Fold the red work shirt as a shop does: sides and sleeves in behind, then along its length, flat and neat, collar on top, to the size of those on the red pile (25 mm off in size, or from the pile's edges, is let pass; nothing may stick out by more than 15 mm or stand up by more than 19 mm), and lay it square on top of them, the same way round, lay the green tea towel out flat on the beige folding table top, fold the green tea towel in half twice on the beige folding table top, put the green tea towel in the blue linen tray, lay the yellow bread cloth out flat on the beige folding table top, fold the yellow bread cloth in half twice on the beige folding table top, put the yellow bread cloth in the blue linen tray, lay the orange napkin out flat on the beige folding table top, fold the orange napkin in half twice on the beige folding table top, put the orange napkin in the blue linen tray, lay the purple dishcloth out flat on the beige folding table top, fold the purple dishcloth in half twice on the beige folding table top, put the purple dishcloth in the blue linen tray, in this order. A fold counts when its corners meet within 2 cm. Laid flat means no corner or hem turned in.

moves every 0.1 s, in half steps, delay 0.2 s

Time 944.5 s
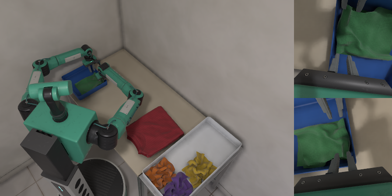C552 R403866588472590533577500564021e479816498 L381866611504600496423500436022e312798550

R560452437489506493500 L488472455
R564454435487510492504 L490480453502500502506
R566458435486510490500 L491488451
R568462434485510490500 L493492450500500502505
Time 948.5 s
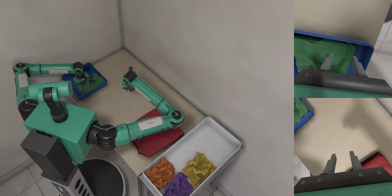C552 R468826526494594534598500518039e537795445 L372869566502600502424502436053e282797541

L496530488502500498500
L499526492
L499522494
L499514496
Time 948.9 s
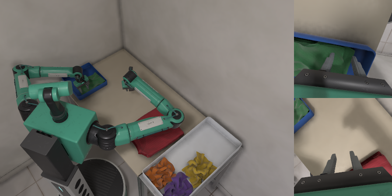C552 R468826526494594534598500518039e537795445 L371876563504600503424505436050e281801539

L500508498
hold
L500500498
hold
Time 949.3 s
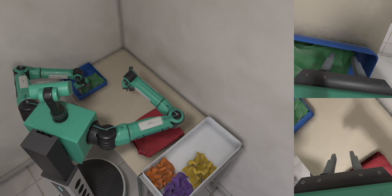C552 R468826526494594534598500518039e537795445 L371879563504600504424505436050e281802539

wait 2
L500500498
L500502498
L500502498
L500502498
L500502498
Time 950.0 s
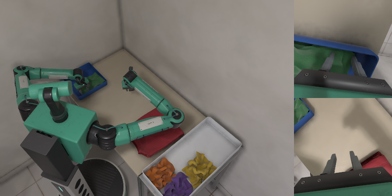C552 R468826526494594534598500518039e537795445 L371879563504600504424505436050e281802539

L500502498
L498502498
L498502498
L500502500
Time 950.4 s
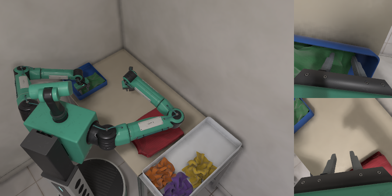C552 R468826526494594534598500518039e537795445 L371880563504600503424505436050e281803539

L500502500
hold
L500500498
L500502498
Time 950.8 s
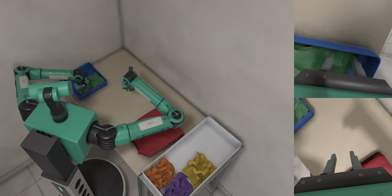C552 R468826526494594534598500518039e537795445 L371881563504600503424505436050e281803539

hold
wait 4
L500502498
L500502498502500500497
hold
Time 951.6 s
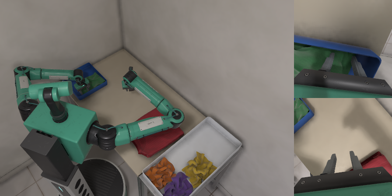C552 R468826526494594534598500518039e537795445 L371881563504600504424505436050e281803539

L497502496500500500497
hold
L495500497500500498497
L495502495
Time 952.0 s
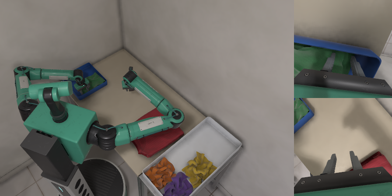C552 R468826526494594534598500518039e537795445 L371881563504600504424506436044e281803539

L495502495
hold
L497502496500500500497
R500498498 L497502496
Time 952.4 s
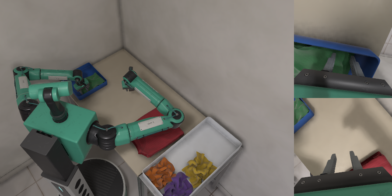C552 R468826526494594534598500518039e537795445 L371881562505600504424507436041e280803539

L497502494502500500497
L497502494
hold
L497502496
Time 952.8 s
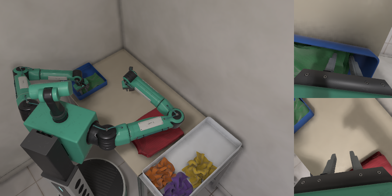C552 R468826526494594534598500518039e537795445 L370881562505600505424507436036e280803538

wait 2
L497502496500500500504
hold
L500502498500500500497
L500502498
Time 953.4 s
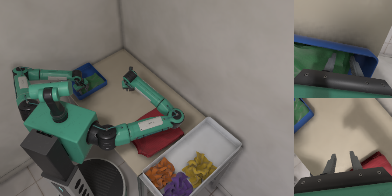C552 R468826526494594534598500518039e537795445 L370881562505600505424508436040e279803538

hold
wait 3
L500502498498502500500
hold
hold
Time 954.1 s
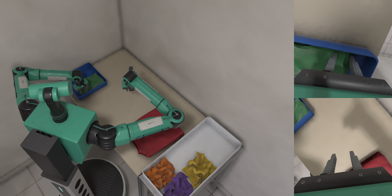C552 R468826526494594534598500518039e537795445 L370881562505600505424507436037e279803538

L500500498500500500497
L500502498500500498496
hold
L500500498
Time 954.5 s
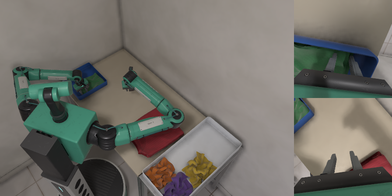C552 R468826526494594534598500518039e537795445 L370881562506600504423507436033e279803538

L502502500500500500497
hold
L502500500502500500497
hold
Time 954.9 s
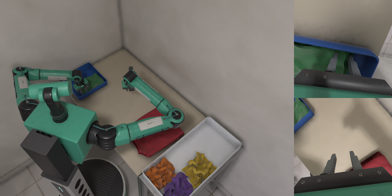C552 R468826526494594534598500518039e537795445 L370881562506600504423507436030e279803538

L502502500
L502502500500500498500
hold
L502500498
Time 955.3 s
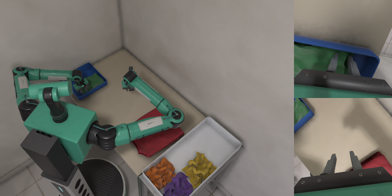C552 R468826526494594534598500518039e537795445 L371881563506600505424508436028e279803538

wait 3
L500496498
L500492498
L500484500
L500474502502500500505
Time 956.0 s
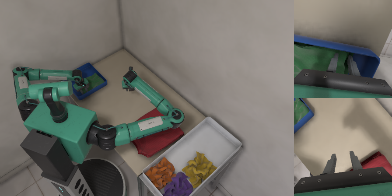C552 R468826526494594534598500518039e537795445 L371881563507600505424508436027e279803538

L499468508500500502500
L498464516498500502511
L499466522497500505500
L499466524497500505506
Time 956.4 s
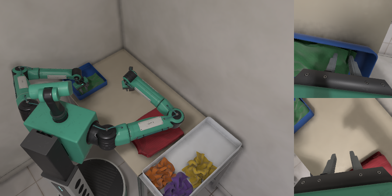C552 R468826526494594534598500518039e537795445 L371877564506600505424508436032e279802538

L500466526497500505500
L500468526497500505504
L499470524497500505500
L498476518497500505500
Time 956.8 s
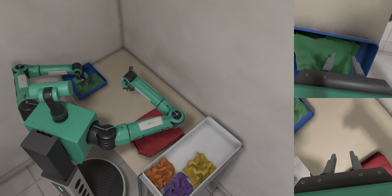C552 R468826526494594534598500518039e537795445 L371869570503600502423504436048e282798540

L500484512
L499488508500500502500
hold
L500496500500500500505
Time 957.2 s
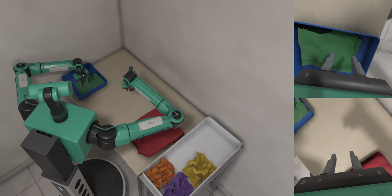C552 R468826526494594534598500518039e537795445 L371865573501600500423501436048e283797541

hold
L500500498500500500497
hold
hold
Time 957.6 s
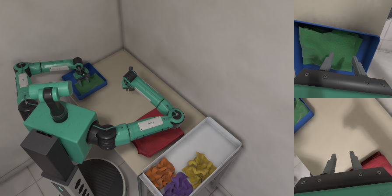C552 R468826526494594534598500518039e537795445 L371864574500600500423500436053e284796541

hold
L499500494
L499502490500500500495
L498508484502500500500
L497512478502500498496
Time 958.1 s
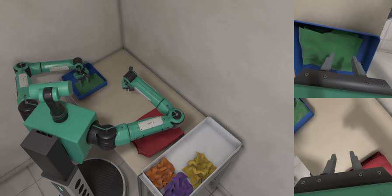C552 R468826526494594534598500518039e537795445 L371865574500600500423500436050e284797541

L496518472e491504495
L495522466502500498495
L495524466
L496526468502500498500
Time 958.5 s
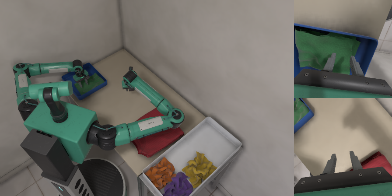C552 R468826526494594534598500518039e537795445 L370868569501600501423502436036e281798540

L496526472
L499528476
L500528482
L501526490500500500503
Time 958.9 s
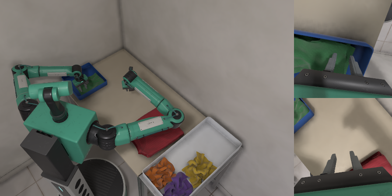C552 R468826526494594534598500518039e537795445 L369874563502600502423503436036e280800539

L499518494
L499510496500500500495
L500504498
hold
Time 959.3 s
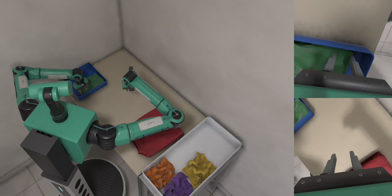C552 R468826526494594534598500518039e537795445 L369879561502600502423503436039e280802539

hold
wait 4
L500500498
hold
L500502498
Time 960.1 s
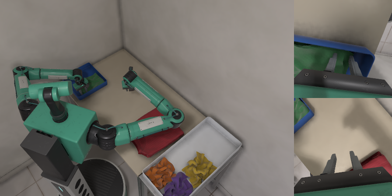C552 R468826526494594534598500518039e537795445 L369879561502600502423503436034e280803539

L500502498
L500502498
L500502498
L500502498
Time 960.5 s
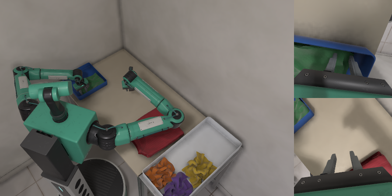C552 R468826526494594534598500518039e537795445 L369880561502600502423503436034e280803539

L500502498
L498502500
L498502500
L500502498
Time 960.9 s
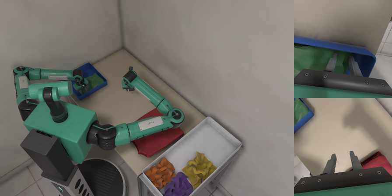C552 R468826526494594534598500518039e537795445 L370881561502600502423503436034e280803539

L500502498
hold
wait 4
L500502498500500502497
L502502500
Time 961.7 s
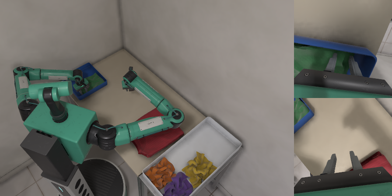C552 R468826526494594534598500518039e537795445 L369881561503600502423503436034e280803539

L502502500500500500496
L502500502
L500502502500498500497
L502502502
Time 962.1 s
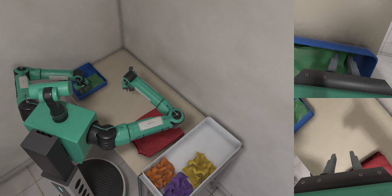C552 R468826526494594534598500518039e537795445 L370881562502600502423503436027e281804539

L502502500500500500496
L502502502
L502500502502500500496
L502502502
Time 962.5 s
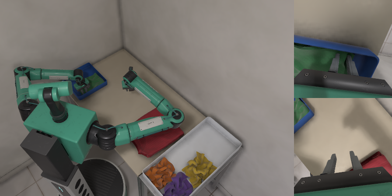C552 R468826526494594534598500518039e537795445 L371881562502600502424503436021e281804539

L502502500502500498496
L502500500
L502502500502500498496
L504502501
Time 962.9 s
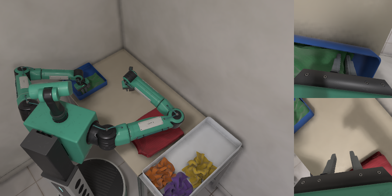C552 R468826526494594534598500518039e537795445 L371881563503600504424505436014e281804539

L502502502502500498497
L502502502502500498500
L502502500502500498497
hold
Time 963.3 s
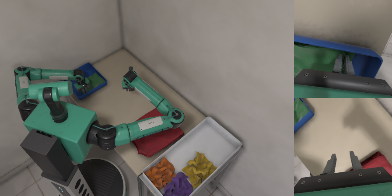C552 R468826526494594534598500518039e537795445 L372881564505600505424507436008e281804539

L502502498
hold
hold
hold
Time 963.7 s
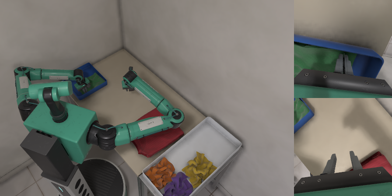C552 R468826526494594534598500518039e537795445 L372881564505600505424508436003e281804539

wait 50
L498500498
L497498496496500503500
L495496497495500507500
L493492495493500509500
L489492495493500507500
L487494494
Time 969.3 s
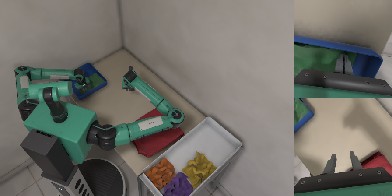C552 R468826526494594534598500518039e537795445 L372880564502600502424503436003e283804540

L485496494
L485496494
L485498494
L487498494
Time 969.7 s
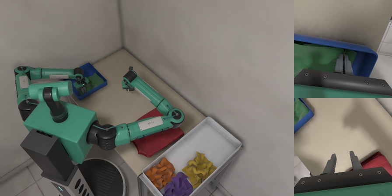C552 R468826526494594534598500518039e537795445 L369880563500600500424500436003e281803539

L491498495
L495498497
hold
hold
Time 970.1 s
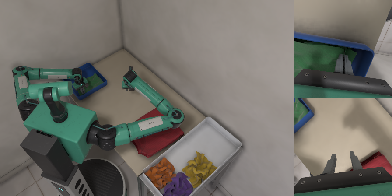C552 R468826526494594534598500518039e537795445 L367879562500600500423500436003e279803538

L498496500
L498494500
L498488502
L496484503
L492484503
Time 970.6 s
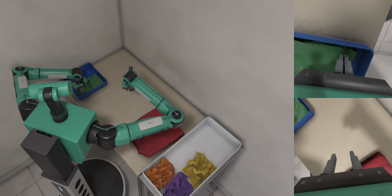C552 R468826526494594534598500518039e537795445 L367878562500600500424500436003e279802538

L490488501
L488496500
L488504498
L490510497
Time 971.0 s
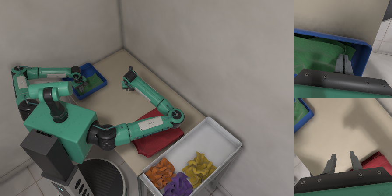C552 R468826526494594534598500518039e537795445 L365876563500600500424500436003e278801538

L492512497
L495512497
L497508496
hold
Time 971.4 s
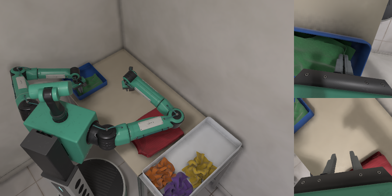C552 R468826526494594534598500518039e537795445 L363879563500600500423500436003e276802537

hold
hold
L497500496500500500508
hold
hold
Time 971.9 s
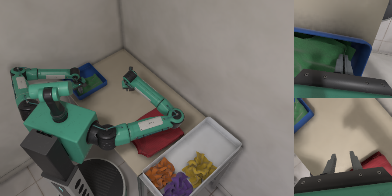C552 R468826526494594534598500518039e537795445 L363879563500600500424500436003e276802537

hold
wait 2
L497498496498500502500
L493498493497500505500
L488498489495500507500
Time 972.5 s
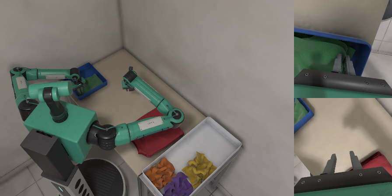C552 R468826526494594534598500518039e537795445 L363880562500600499424499436011e276802536

L486496488491500511500
L486490488490500514500
L488484489489500512505
L493480491
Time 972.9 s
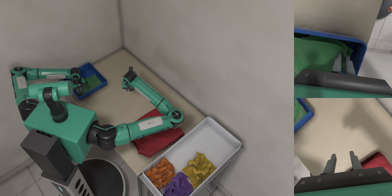C552 R468826526494594534598500518039e537795445 L360879561493600494424490436011e278802537

L495476497498500502500
L498474502
L501474508500500500511
L506478513504500497500
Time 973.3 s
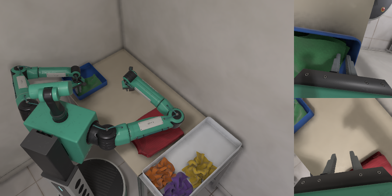C552 R468826526494594534598500518039e537795445 L359875560490599491424487436016e278801538

L506480517505500493511
L509484521505500493500
L509486525505500493510e503490504
L511488525507500493500
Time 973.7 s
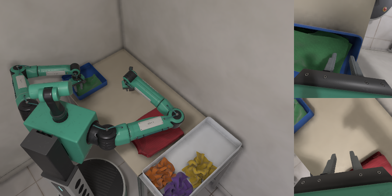C552 R468826526494594534598500518039e537795445 L360871563493600493424490436038e277799538

L509488525507500493511
L511490525507500493500
L511492525505500493514
L513496524503500495500
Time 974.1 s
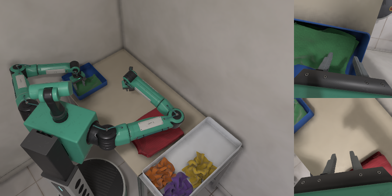C552 R468826526494594534598500518039e537795445 L363869569497600498424497436059e278798538

L515500524502500498514
L515502524
L515504524502500500510
L515504520
